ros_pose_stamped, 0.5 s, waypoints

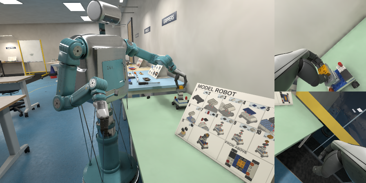R 344 -329 102, 0 0 -100, 71 -70 0, 15, tips 15 26 124, 15 68 125, 7 44 74. L 460 362 168, 3 -1 -100, -74 -68 -1, 25, tips 15 -26 124, 24 -66 125, 8 -67 124. Base. Camera 825 -777 458, -54 80 -27, 84 55 -4
right_pose: {position: {x: 0.3437, y: -0.3289, z: 0.1016}, orientation: {x: 0.922, y: 0.388, z: 0.001, w: 0.002}}
right_gripper: {position: 0.0145}
right_thumb: {thumb_x: 0.0149, thumb_y: 0.0261, thumb_z: 0.1242}
right_index: {index_x: 0.0151, index_y: 0.0677, index_z: 0.1251}
right_middle: {middle_x: 0.0067, middle_y: 0.0436, middle_z: 0.0743}
left_pose: {position: {x: 0.4601, y: 0.3622, z: 0.1677}, orientation: {x: -0.916, y: 0.401, z: -0.014, w: 0.001}}
left_gripper: {position: 0.0248}
left_thumb: {thumb_x: 0.0151, thumb_y: -0.0263, thumb_z: 0.1239}
left_index: {index_x: 0.0238, index_y: -0.0656, index_z: 0.1254}
left_middle: {middle_x: 0.0077, middle_y: -0.0667, middle_z: 0.1243}
base: {forward: 0.0000, left: 0.0000, turn_left: 0.000}

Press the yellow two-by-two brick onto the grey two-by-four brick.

right_pose: {position: {x: 0.3448, y: -0.3282, z: 0.1017}, orientation: {x: 0.922, y: 0.388, z: 0.000, w: 0.002}}
right_gripper: {position: 0.0141}
right_thumb: {thumb_x: 0.0148, thumb_y: 0.0256, thumb_z: 0.1242}
right_index: {index_x: 0.0148, index_y: 0.0676, index_z: 0.1253}
right_middle: {middle_x: 0.0066, middle_y: 0.0437, middle_z: 0.0745}
left_pose: {position: {x: 0.4587, y: 0.3629, z: 0.1580}, orientation: {x: -0.916, y: 0.401, z: -0.008, w: -0.001}}
left_gripper: {position: 0.0100}
left_thumb: {thumb_x: 0.0202, thumb_y: -0.0663, thumb_z: 0.1059}
left_index: {index_x: 0.0205, index_y: -0.0430, index_z: 0.1168}
left_middle: {middle_x: 0.0057, middle_y: -0.0473, middle_z: 0.1158}
